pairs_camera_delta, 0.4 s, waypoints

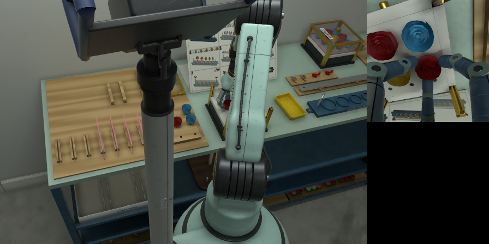R 173 -74 1310, -7 65 75, -89 -39 25, 34, tips 0 -25 146, 23 13 146, -21 12 146. Base. Camera 1030, 7 -65 -75

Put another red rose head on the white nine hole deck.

position x=+0 y=-3 z=-4 rotation rx=+0.0 ry=-0.2 rz=+0.1 grip=-4 thumb thumb_x=+0 thumb_y=+3 thumb_z=+0 index index_x=-3 index_y=-2 index_z=+0 middle middle_x=+2 middle_y=-1 middle_z=+0 | base forward=+0 left=+0 turn_left=+0.0
